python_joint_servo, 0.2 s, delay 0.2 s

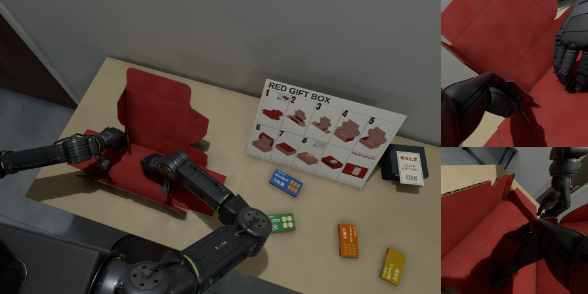R joints 44 39 -78 103 66 -44 -23, 408 -33 12, 1 3 -100, 18 98 3, 81, tips 13 -11 102, 17 89 104, 3 93 105, -10 90 102, -23 88 86. L joints 35 44 -67 116 15 -62 56, 468 107 51, 8 -3 -100, -95 30 -9, 2, tips 13 -32 104, 18 -46 105, 3 -47 105, -11 -48 102, -23 -50 92. Torso joints 749. Base. Camera 140 -334 1027, 38 9 -92, 24 -97 0
right.servo_j([0.770, 0.678, -1.359, 1.803, 1.147, -0.767, -0.404])
right.gripper.move(0.081)
right.move_thumb(0.013, -0.011, 0.102)
right.move_index(0.017, 0.089, 0.104)
right.move_middle(0.003, 0.093, 0.105)
right.move_ring(-0.010, 0.090, 0.102)
right.move_little(-0.023, 0.088, 0.086)
left.servo_j([0.618, 0.774, -1.175, 2.026, 0.270, -1.079, 0.973])
left.gripper.move(0.002)
left.move_thumb(0.013, -0.032, 0.104)
left.move_index(0.018, -0.046, 0.105)
left.move_middle(0.003, -0.047, 0.105)
left.move_ring(-0.011, -0.048, 0.102)
left.move_little(-0.023, -0.050, 0.092)
torso.move(0.749)
base.move(0.000, 0.000, 0.000)

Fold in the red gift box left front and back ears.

right.servo_j([0.769, 0.670, -1.365, 1.788, 1.145, -0.771, -0.408])
right.move_thumb(0.011, -0.014, 0.101)
right.move_index(0.018, 0.089, 0.105)
right.move_middle(0.004, 0.088, 0.106)
right.move_little(-0.024, 0.088, 0.085)
left.servo_j([0.624, 0.735, -1.180, 2.000, 0.260, -1.091, 0.970])
left.gripper.move(0.003)
left.move_index(0.018, -0.048, 0.106)
